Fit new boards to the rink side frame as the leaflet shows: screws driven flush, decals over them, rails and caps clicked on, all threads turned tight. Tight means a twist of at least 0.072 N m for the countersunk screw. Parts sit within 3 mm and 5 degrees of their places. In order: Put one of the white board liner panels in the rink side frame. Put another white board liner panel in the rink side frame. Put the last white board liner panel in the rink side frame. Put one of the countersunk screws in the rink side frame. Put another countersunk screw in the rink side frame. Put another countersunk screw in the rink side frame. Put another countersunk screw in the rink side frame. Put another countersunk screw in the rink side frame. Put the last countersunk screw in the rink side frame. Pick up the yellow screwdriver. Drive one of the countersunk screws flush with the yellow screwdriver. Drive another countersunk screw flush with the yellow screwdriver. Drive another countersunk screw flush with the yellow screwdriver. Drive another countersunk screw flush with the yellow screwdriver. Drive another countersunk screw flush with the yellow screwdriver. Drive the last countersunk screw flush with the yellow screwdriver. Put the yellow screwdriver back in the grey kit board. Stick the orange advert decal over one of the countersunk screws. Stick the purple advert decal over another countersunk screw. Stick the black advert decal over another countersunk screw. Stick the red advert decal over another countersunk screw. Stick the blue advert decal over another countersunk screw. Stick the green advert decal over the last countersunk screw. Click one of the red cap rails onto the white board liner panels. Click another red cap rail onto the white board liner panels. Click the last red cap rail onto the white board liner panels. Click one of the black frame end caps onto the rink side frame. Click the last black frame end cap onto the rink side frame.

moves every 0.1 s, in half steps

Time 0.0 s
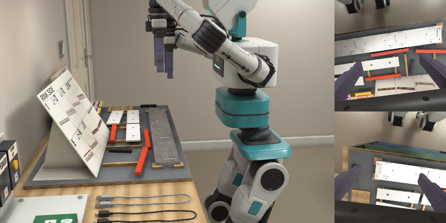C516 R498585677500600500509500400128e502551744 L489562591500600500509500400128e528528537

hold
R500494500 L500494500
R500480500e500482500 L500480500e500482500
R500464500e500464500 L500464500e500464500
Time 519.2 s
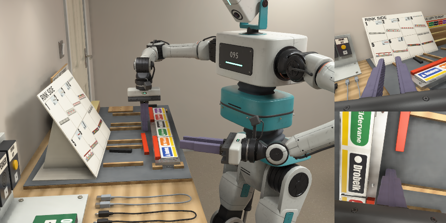C516 R473631619500600500401500489000e484559694 L507602511406500533533500594024e636567479

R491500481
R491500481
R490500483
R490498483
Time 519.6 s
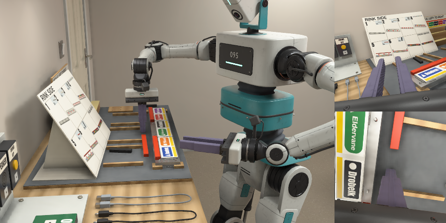C516 R470631615500600500401500489000e482559690 L507602511406500533533500594024e636567479

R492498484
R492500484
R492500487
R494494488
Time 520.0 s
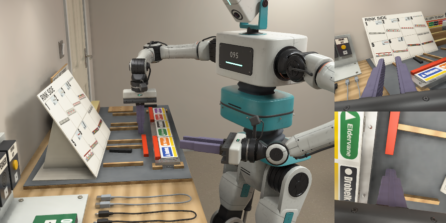C516 R469631612500600500401500489000e480560686 L507602511406500533533500594024e636567479

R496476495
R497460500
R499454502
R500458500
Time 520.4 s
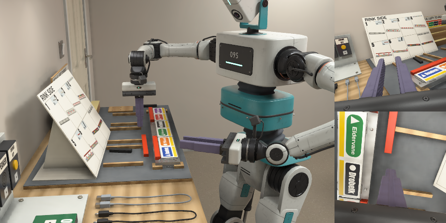C516 R468622611500600500401500489000e480557686 L507602511406500533533500594024e636567479

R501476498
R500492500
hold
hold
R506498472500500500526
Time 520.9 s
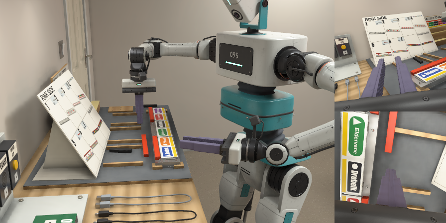C516 R468620611500600500401500489000e480556686 L507602511406500533533500594024e636567479

R511496441
R514492416
R516490407e479488410
R516490403500500500500
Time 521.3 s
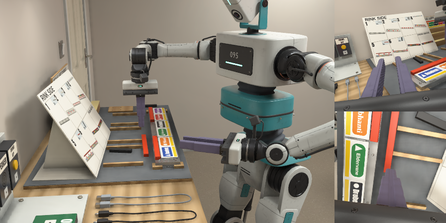C516 R471619595500600500401500489000e475555670 L507602511406500533533500594024e636567479

R516492403
R516492403
R515490409
R513492428
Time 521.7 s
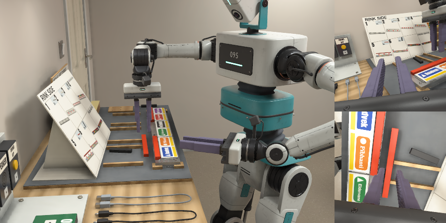C516 R475617575500600501401501489026e475553649 L507602511406500533533500594024e636567479

R509496450
R503498475
hold
hold
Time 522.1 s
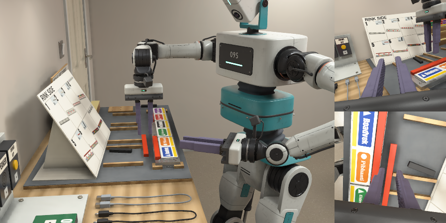C516 R476616568500600500401500489026e476553643 L507602511406500533533500594024e636567479

hold
R500526500
R500550500
R500552503
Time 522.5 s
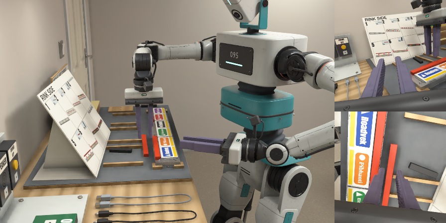C516 R476621568500600500401500489026e476556643 L507602511406500533533500594024e636567479

R499540502
R500534500
R500528500
R500518500
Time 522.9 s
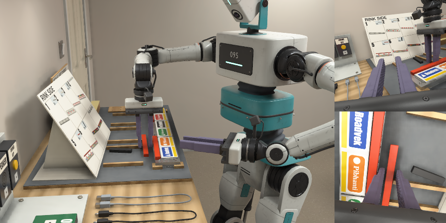C516 R476629568500600500401500489026e476560643 L507602511406500533533500594024e636567479

hold
hold
R501498498500500500474
hold
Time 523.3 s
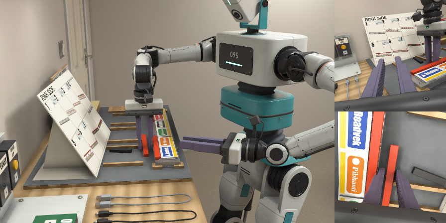C516 R476630568500600500401500489026e476560643 L507602511406500533533500594024e636567479

R500500500
hold
hold
R500500500
R500496500
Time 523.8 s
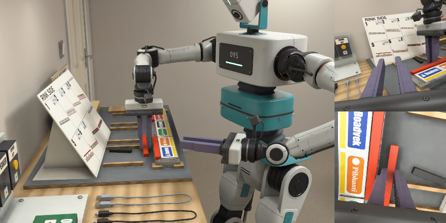C516 R476630568500600500401500489016e476560643 L507602511406500533533500594024e636567479

R500478500
R500458500
R500452500
R500460500
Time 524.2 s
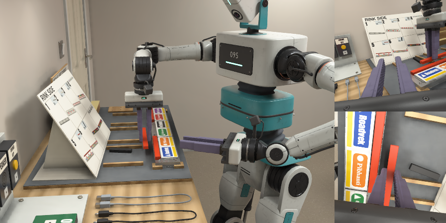C516 R476623568500600500401500489016e476556643 L507602511406500533533500594024e636567479

R500478500
hold
R500500500
hold
R502498504
R506490526
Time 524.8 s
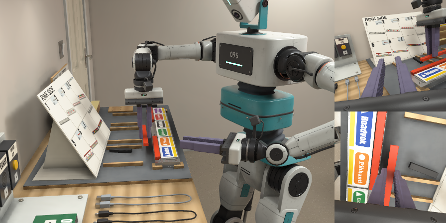C516 R476620568500600500401500489016e476555643 L507602511406500533533500594024e636567479

R510482554
R516484576
R519490589501502498500
R520502591
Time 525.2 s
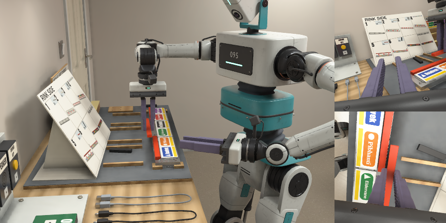C516 R479617583499600499401499490016e474554659 L507602511406500533533500594024e636567479

R518514587501502498500
R515520571501502498500
R512518551
R507512528
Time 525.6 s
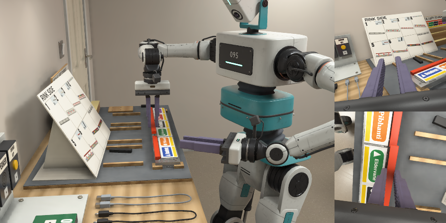C516 R482620599500600499400500491016e476556674 L507602511406500533533500594024e636567479

hold
hold
hold
R500510500
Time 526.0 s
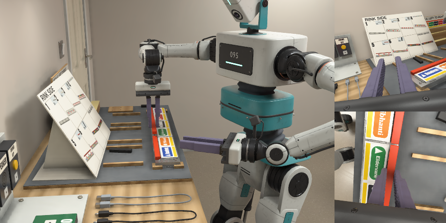C516 R483621600500600500400500491016e476556675 L507602511406500533533500594024e636567479

R500520500
R498522499
R500518500
R500510500
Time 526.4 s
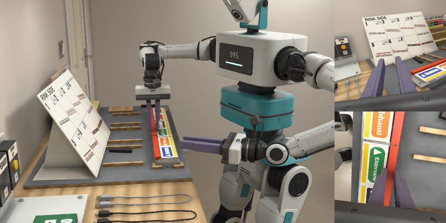C516 R483625600500600500400500491016e476558675 L507602511406500533533500594024e636567479

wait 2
R500506500
R500510500
R500514500
R500518500
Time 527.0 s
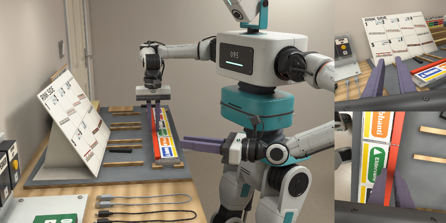C516 R483625600500600500400500491016e476558675 L507602511406500533533500594024e636567479

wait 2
R500508500500500500500
R500498500
R500496500
hold
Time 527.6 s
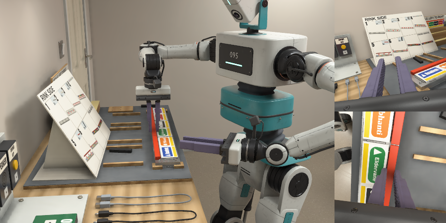C516 R483625600500600500400500491016e476558675 L507602511406500533533500594024e636567479

hold
hold
R500498500
R500500500
Re500494497
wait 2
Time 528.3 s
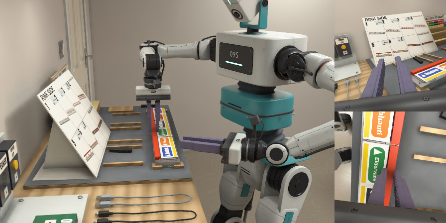C516 R483625600500600500400500491016e476558675 L507602511406500533533500594024e636567479

hold
R500500500500500500515
R500500500500500500510
hold
hold
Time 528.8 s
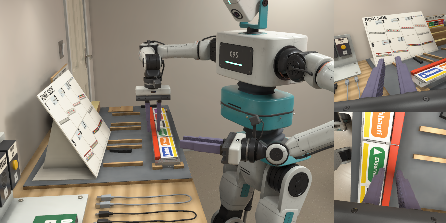C516 R483625600500600500400500491026e476558675 L507602511406500533533500594024e636567479

hold
hold
R498492496500498500500
R496476492500494500500
R489470485500482500500
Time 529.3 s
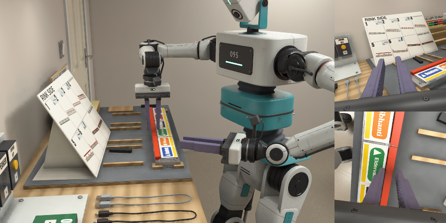C516 R482621598500600500401500487026e476557674 L507602511406500533533500594024e636567479

R480478473500468500500
R471486459500456500497
R465488447500446500507
R459486440500438500500
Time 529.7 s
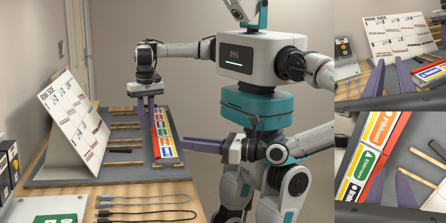C516 R475618589501600500411501454023e475555665 L507602511406500533533500594024e636567479

R456486438500432500500
R456488435499430502500
R454494434499430502500
R456498438499434502500
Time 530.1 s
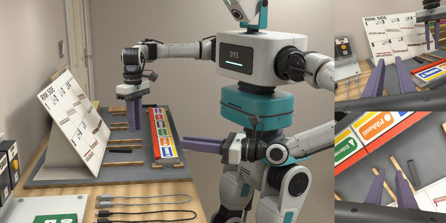C516 R465616575501600501446501416023e475554651 L507602511406500533533500594024e636567479

R460500443499438502500
R465500452499446502500
R471500462499458502500
R480500470499468502500
